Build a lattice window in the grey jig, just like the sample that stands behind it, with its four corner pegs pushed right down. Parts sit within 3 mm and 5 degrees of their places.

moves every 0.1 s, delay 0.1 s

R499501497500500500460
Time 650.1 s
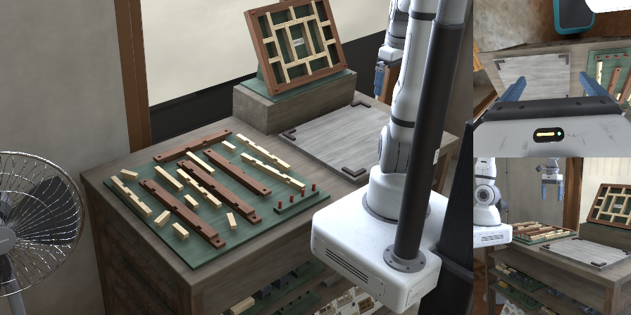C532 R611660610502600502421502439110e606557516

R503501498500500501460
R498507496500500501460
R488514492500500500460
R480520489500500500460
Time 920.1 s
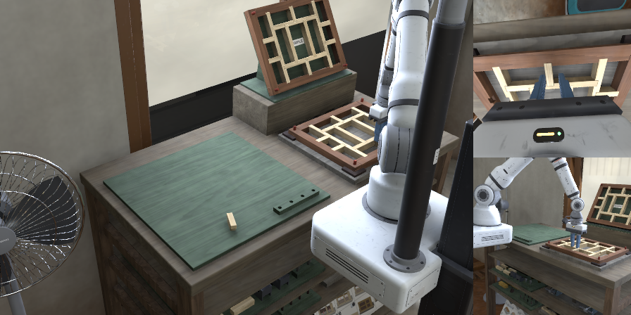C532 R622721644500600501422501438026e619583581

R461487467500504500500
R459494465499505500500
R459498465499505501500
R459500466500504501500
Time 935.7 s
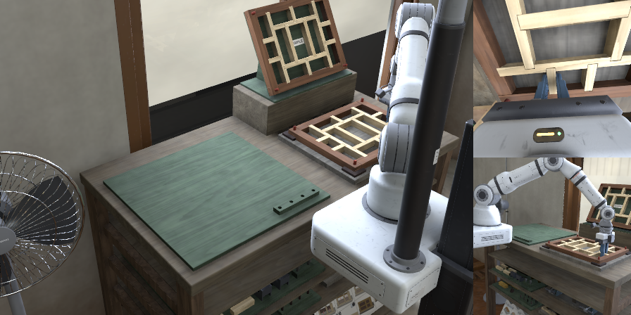C532 R642730679502600501439500580015e629609600

hold
hold
hold
hold
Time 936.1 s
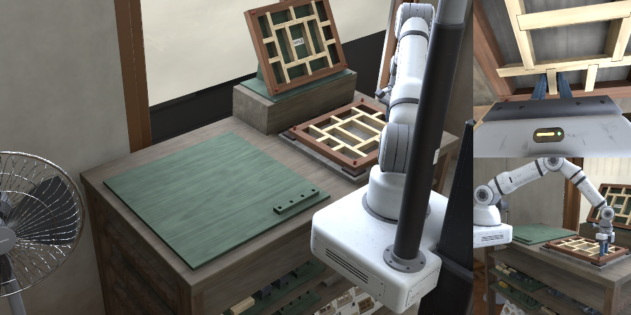C532 R642730679502600501439500580023e629609600

hold
R501493499
R501484499
R501474498
R502468497
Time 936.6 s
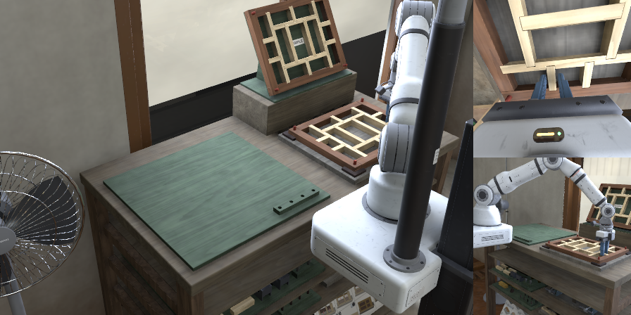C532 R642726679502600501439500580023e628607599

R504459497
R506453494
R511452488
R518457482
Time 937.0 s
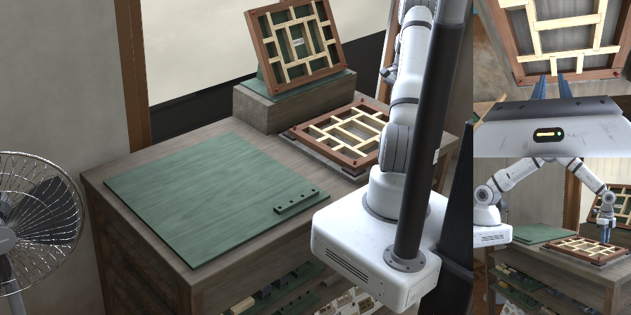C532 R643708678502600501439500580023e627598593

R525467475
R531478469499499501500
R535489464
R536497463499500501500
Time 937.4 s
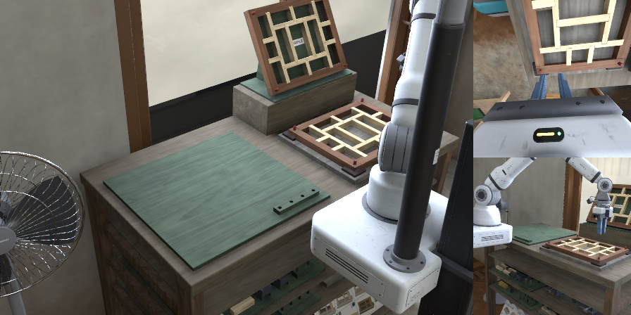C532 R653695667502600501439500579023e630587583

R533501466
R529501471500500501500
R524501476
R519501480499500501500
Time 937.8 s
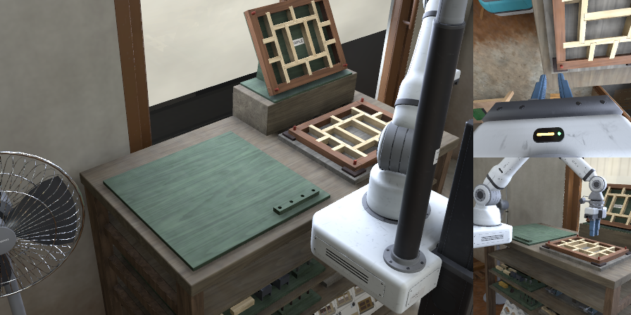C532 R666695655501600501439500579023e637583576

R513501486
R509501491
hold
hold
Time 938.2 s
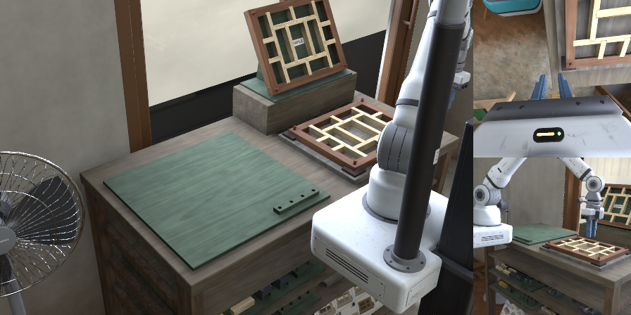C532 R671695650501600500439500579023e639582573

hold
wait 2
R502501497
R503501497
hold
